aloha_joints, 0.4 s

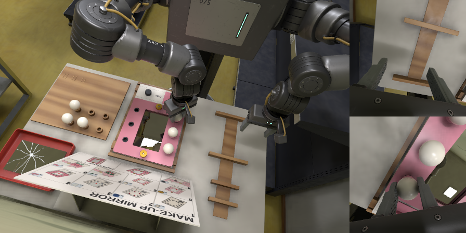R joints 106 8 -111 123 -66 3 161, 391 -71 62, 0 0 -100, 67 -74 0, 35. L joints 116 30 -112 129 -70 13 4, 420 201 132, 0 0 -100, -5 -100 0, 74. Torso joints 662. Base. Camera 779 -81 767, -48 0 -88, -18 98 10
[2.029, 0.521, -1.953, 2.251, -1.217, 0.218, 0.069, 0.68, 1.848, 0.133, -1.938, 2.148, -1.151, 0.060, 2.816, 0.32, 0.662, 0.000, 0.000, 0.000]

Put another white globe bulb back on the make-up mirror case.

[2.028, 0.521, -1.953, 2.251, -1.216, 0.218, 0.069, 0.68, 1.839, 0.132, -1.942, 2.144, -1.150, 0.051, 2.812, 0.26, 0.662, 0.000, 0.000, 0.000]
